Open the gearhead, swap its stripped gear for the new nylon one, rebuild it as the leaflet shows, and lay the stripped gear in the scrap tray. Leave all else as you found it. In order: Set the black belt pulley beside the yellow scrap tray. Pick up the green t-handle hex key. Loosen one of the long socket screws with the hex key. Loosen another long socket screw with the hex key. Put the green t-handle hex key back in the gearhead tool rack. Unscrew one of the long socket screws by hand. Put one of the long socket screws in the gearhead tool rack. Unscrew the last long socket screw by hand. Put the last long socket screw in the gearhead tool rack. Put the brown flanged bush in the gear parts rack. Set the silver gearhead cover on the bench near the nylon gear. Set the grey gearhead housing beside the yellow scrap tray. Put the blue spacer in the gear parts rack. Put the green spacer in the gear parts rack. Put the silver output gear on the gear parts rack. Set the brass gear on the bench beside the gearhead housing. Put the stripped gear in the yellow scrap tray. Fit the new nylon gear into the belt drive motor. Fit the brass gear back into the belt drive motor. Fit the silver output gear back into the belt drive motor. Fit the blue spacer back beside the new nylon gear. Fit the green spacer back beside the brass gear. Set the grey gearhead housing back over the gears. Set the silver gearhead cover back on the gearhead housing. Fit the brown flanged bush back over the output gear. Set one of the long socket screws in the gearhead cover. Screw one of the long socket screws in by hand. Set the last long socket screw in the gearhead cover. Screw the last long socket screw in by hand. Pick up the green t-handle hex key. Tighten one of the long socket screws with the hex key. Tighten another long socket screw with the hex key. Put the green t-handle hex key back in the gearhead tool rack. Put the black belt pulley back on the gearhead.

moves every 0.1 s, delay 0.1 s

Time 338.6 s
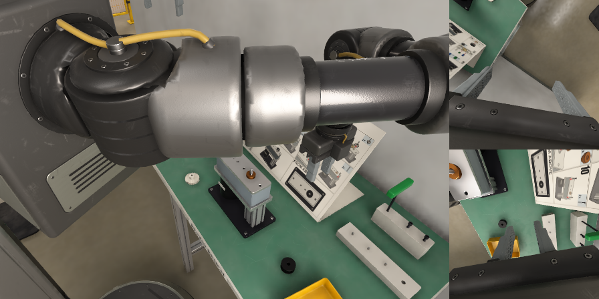C543 R552632368500600500585500553036e574541315 L458579481500600500417500556110e399505467

R444497514e492489549
R446497515e489493552
R448499515e486498553
R456503513
R467506510
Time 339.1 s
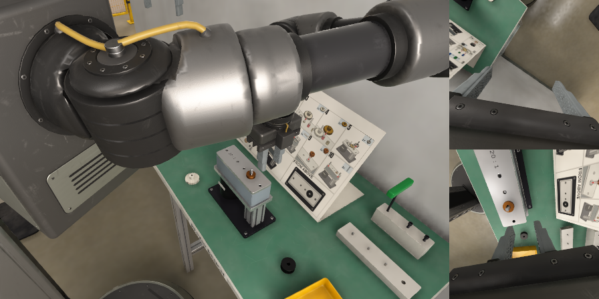C543 R525632375500600500585500553036e569538339 L458579481500600500417500556110e399505467

R480514506
R490520502
R496522500
R499517500
R500510500
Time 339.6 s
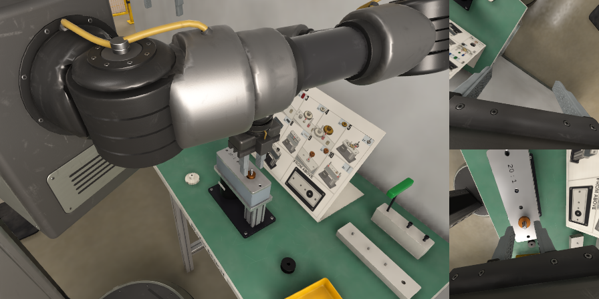C543 R518640377500600500585501553036e565544351 L458579481500600500417500556110e399505467

R500504500
hold
hold
hold
R500503500
R500506500
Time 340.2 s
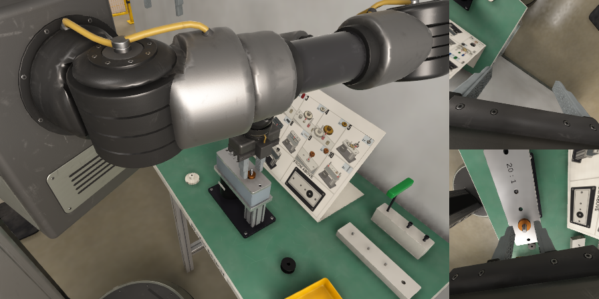C543 R518641378499600500585501553036e565546351 L458579481500600500417500556110e399505467

R500508501
R500507501
R500504500
hold
hold
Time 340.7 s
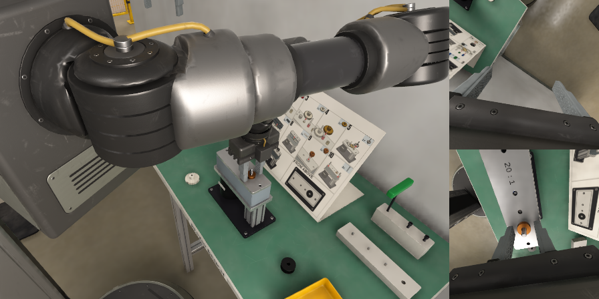C543 R518644378499600500585501553036e565549351 L458579481500600500417500556110e399505467

R500500500500500499464
hold
hold
hold
hold
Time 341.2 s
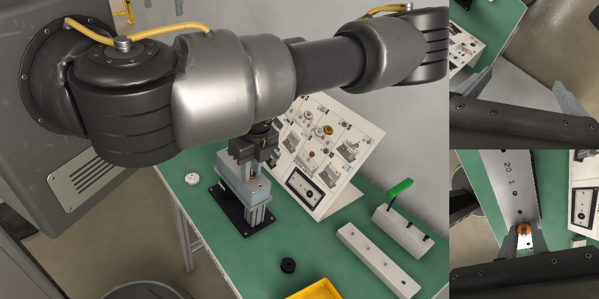C543 R518645378500600500585500553023e565549351 L458579481500600500417500556110e399505467

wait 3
R500499500
R500497500
R500496500
R500495500
R499496500
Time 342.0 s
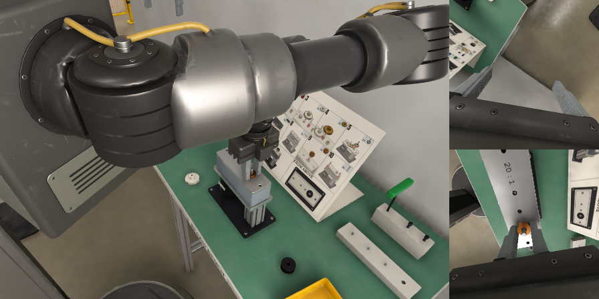C543 R518643378500600500585500553023e565548351 L458579481500600500417500556110e399505467

R499496500
R500497500
hold
hold
hold
R500495500
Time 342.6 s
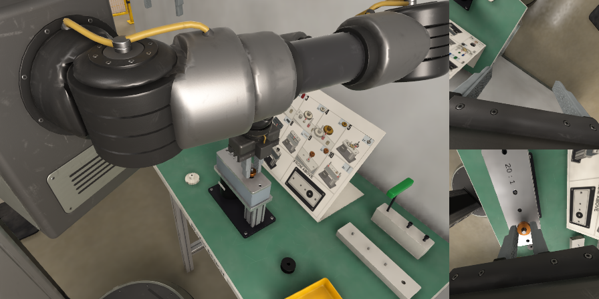C543 R518642378500600500585500553023e565547351 L458579481500600500417500556110e399505467

R500491500
R500487500
R500485500
R500483500e500485499
R500483500e500483499
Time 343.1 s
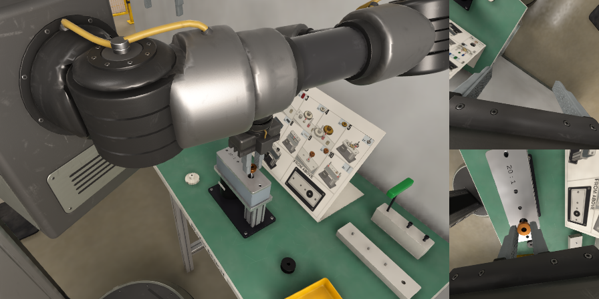C543 R518638378500600500585500553023e565544351 L458579481500600500417500556110e399505467

R503485499e502485495
R509488496500499500500e506489487
R520495492500497500500e510495476
R530501488500496500500
R540505483500495500500
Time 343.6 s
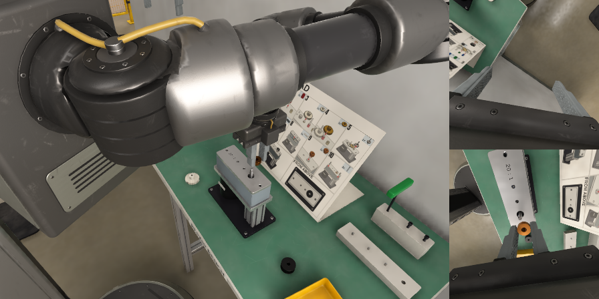C543 R522631377500600500584500554023e567537346 L458579481500600500417500556110e399504467

R547506481500494500500
R551506479500494500500
R552506478500494500500
R553505477500494500500
R552505478500493499500
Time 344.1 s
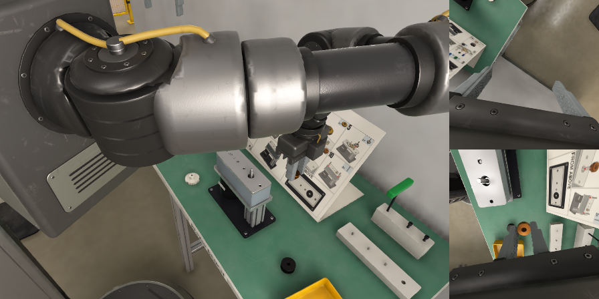C543 R545634367499600500578500562023e573540320 L458579481500600500417500556110e399505467

R551505479500493499500e500500463
R548506481500494499500e499500471
R545510484500495500500e499503478
R542516488500495500500e500506488
R535525493500496499500
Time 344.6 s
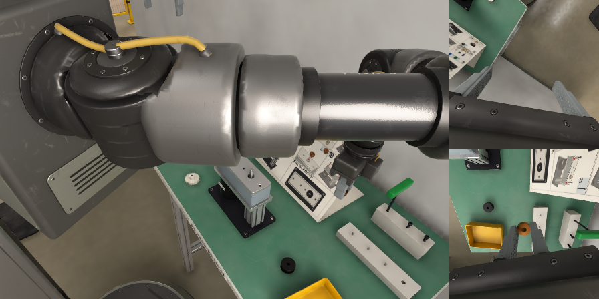C543 R569637357499600500571500570023e573541303 L458579481500600500417500556110e399505466

R528533498
R520540504500499499500
R515542508
R510538508
R506532506
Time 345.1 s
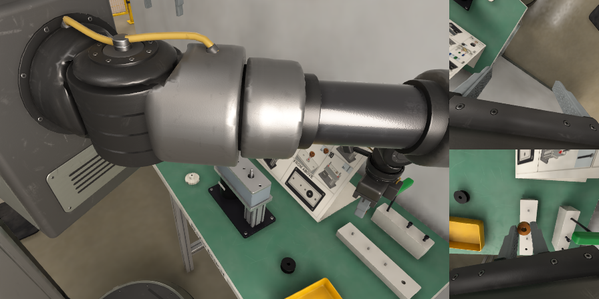C543 R583654356500600499569501573023e573549308 L458579481500600500417500556110e399505467

R503527503
R501525501
R500521500
R500517500
R500509499
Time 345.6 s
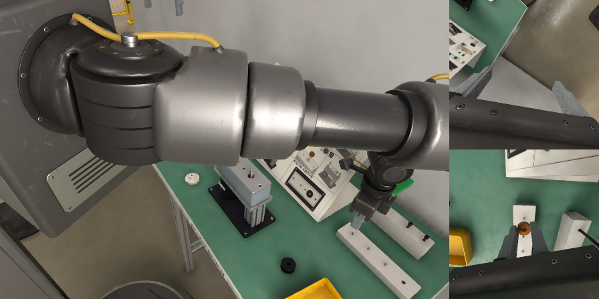C543 R585668357500600500569500573023e573557314 L458579481500600500417500556110e399505467

R500503500
hold
hold
hold
R499501500
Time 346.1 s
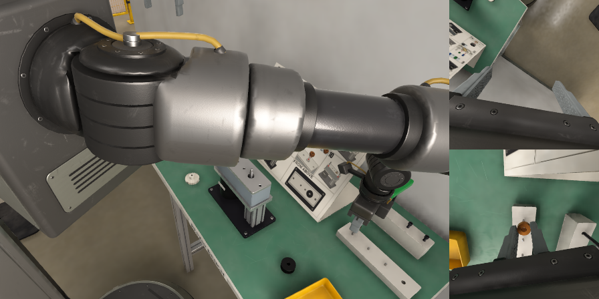C543 R585671357500600500569500573023e573558314 L458579481500600500417500556110e399505467

R499503500
R500504500
R500504499
R500505499
R500505499
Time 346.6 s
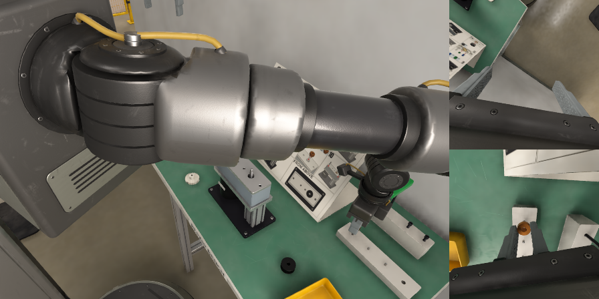C543 R585672357500600500568500573023e572559315 L458579481500600500417500556110e399505467

R501504500
R500504500
R500504499
R500503499
R500503499
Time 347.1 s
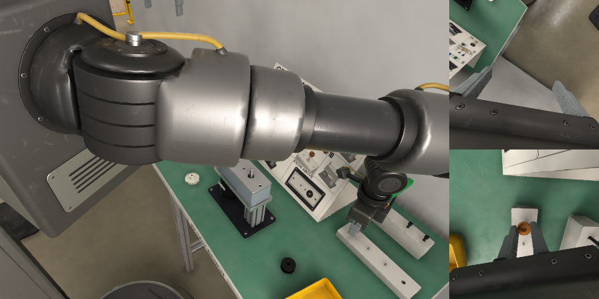C543 R585675357500600500569500573023e572561316 L458579481500600500417500556110e399505467

R500503500
R500503500
R500503501
R500503501
R500503501
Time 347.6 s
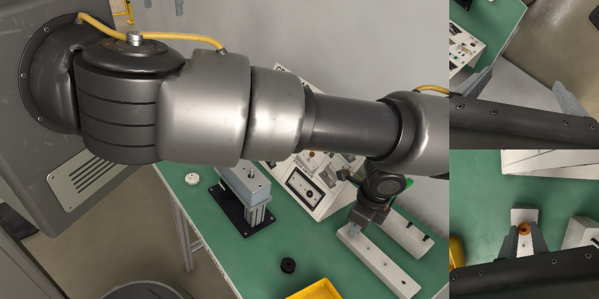C543 R585676357500600500569500573023e572562316 L458579481500600500417500556110e399505467

R500503500
R499503500
R499503500
R500503500
R500500500
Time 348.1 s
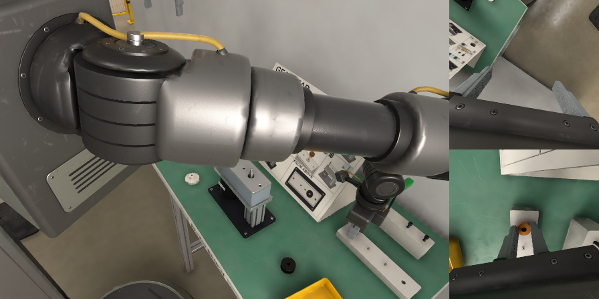C543 R585678357500600500569500573023e572563317 L458579481500600500417500556110e399505467

hold
hold
hold
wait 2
R500500500500500500515
R500500500500500500511
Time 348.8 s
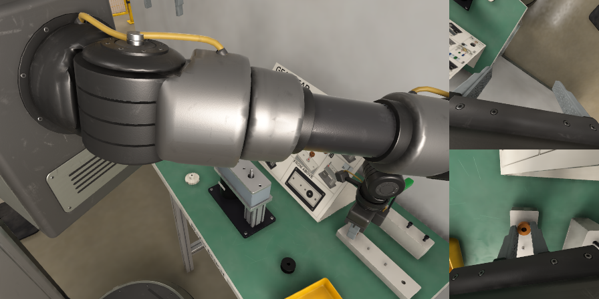C543 R585678357500600500569500573023e572563317 L458579481500600500417500556110e399505467

hold
hold
hold
hold
hold
hold
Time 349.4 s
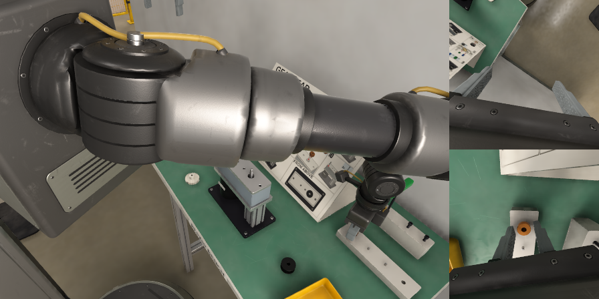C543 R585678357500600500569500573034e572563317 L458579481500600500417500556110e399505467

R500493500
R499486500
R499478500
R498473499500500500540
R495470499500500500540
R491470499500500501540
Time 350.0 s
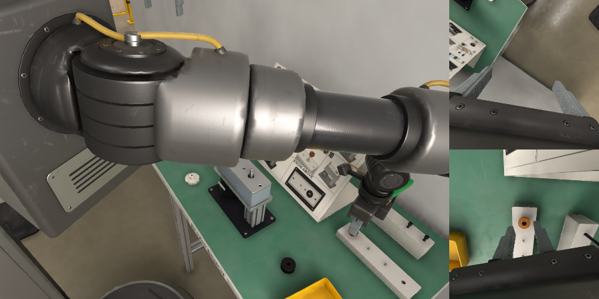C543 R585670357500600500569500573036e573558314 L458579481500600500417500556110e399505467

R486467499
R482464499
R477459499
R472455499
R467456503500501500500
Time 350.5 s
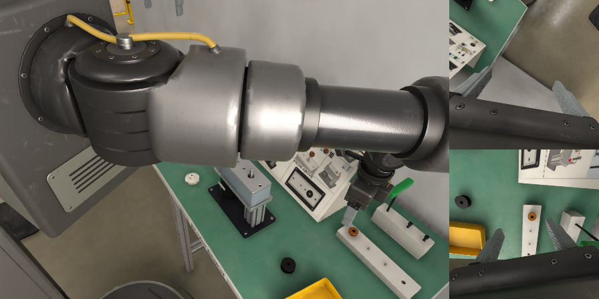C543 R577653356500600500569500573076e573549306 L458579481500600500417500556110e399505467

R464462506500502500500e500482501 Le501500500
R459469513499503500500
R455477518499504501500
R452486523499505501500
R452493525500506501500
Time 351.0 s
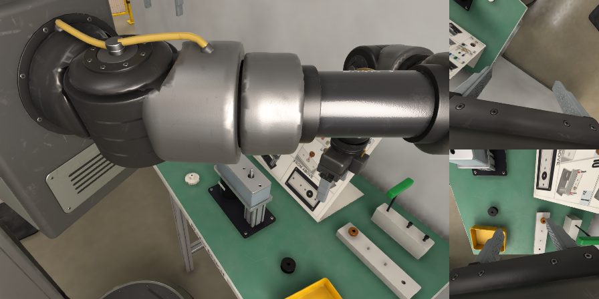C543 R559635361500600501571499570076e574541308 L458579481500600500417500556110e399505467

R452497525500507500500
R452498524500507500500e494497551
R451498525500507501500e490496555
R450498526500507501500e485492559
R452498525500506501500e480488560
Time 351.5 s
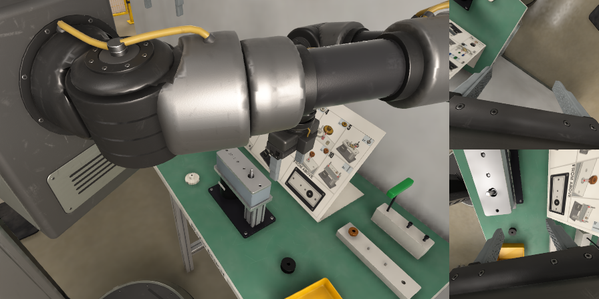C543 R535633373500600501579499561076e572540332 L458579481500600500417500556110e399505467

R455498523500506500500
R464500520500505500500
R471507514500504501500
R484515509500502501500
R493521504
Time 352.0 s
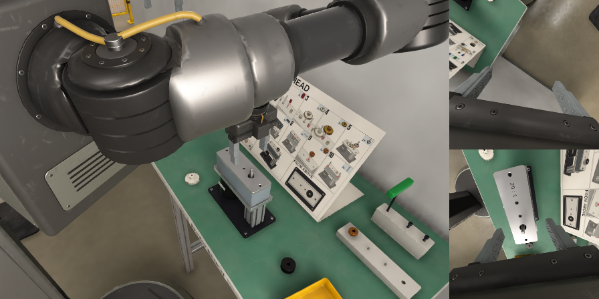C543 R515633384500600500584500554076e562538357 L458579481500600500417500556110e399504467

R499522501
R499518500
R499510500
hold
R500500500
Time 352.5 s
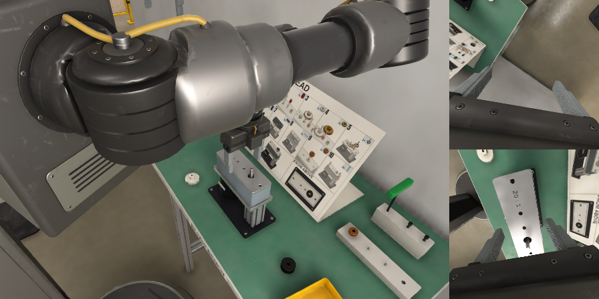C543 R513642386499600500585501553076e561546360 L458579481500600500417500556110e399504467

hold
hold
R500504500500501500494
R500508500
R499510500
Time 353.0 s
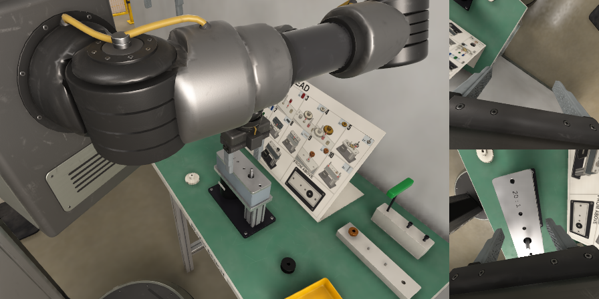C543 R513643386499600500585500553076e561546359 L458579481500600500417500556110e399504467

R499509500500500499500
hold
hold
hold
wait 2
R500500500500500500460
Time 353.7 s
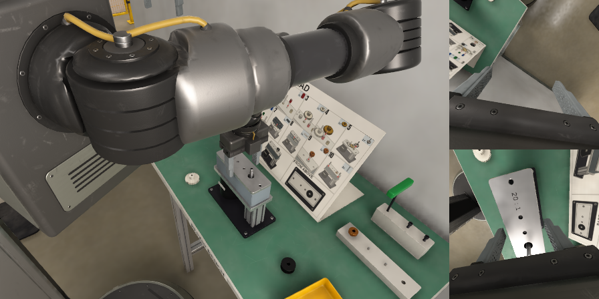C543 R513646386500600500585500553070e560549360 L458579481500600500417500556110e399504467

R500500500500500500460
R500500500500500500460
hold
R500500500500500500490
R500500500500500500490
R500500500500500500490
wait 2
R500499500
R499497500
R499495500
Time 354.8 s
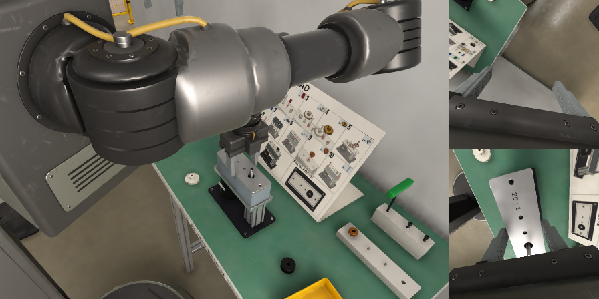C543 R513646386500600500585500553060e560549360 L458579481500600500417500556110e399504467

R499493500
R499493500
R500494500
R500493500
R500493499
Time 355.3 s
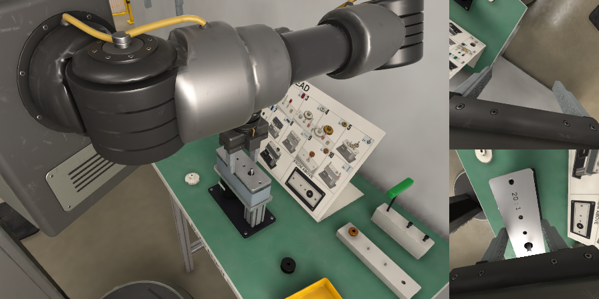C543 R513643386500600500585500553060e560547360 L458579481500600500417500556110e399504467

R500494499
R500495499
R499494500
R499493501
R499493501
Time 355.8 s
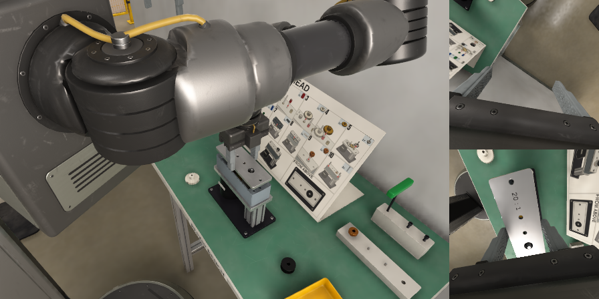C543 R513641386500600500585500552060e561545360 L458579481500600500417500556110e399504467

R500493500
R500494499
R500494499
R500494500
R500493500
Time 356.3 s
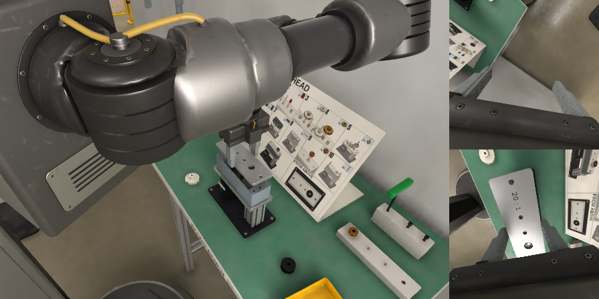C543 R513638386500600500585500553060e561543360 L458579481500600500417500556110e399504467

R500493500
R500494500
R500495500
hold
hold
